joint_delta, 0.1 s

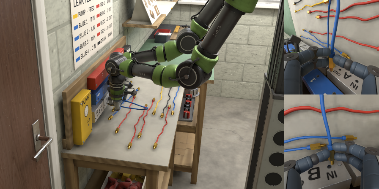R joints -7 25 51 -26 -75 -79, 619 -171 905, 6 26 -96, -8 96 26, 4, tips 0 -11 127, 12 10 130, -12 11 131. L joints -22 18 71 3 -84 -70, 550 -76 981, 2 -71 -71, 8 71 -70, 4, tips 0 11 126, 12 -10 131, -12 -11 130. Torso joints 837. Base. Camera 187 1257 1614, 18 -90 -40, -98 -21 2

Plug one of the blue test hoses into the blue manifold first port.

R499498503500499500496t500509495i500491494m500489493 L500500499500500500496t500491495i500509495m500509495 B500500500
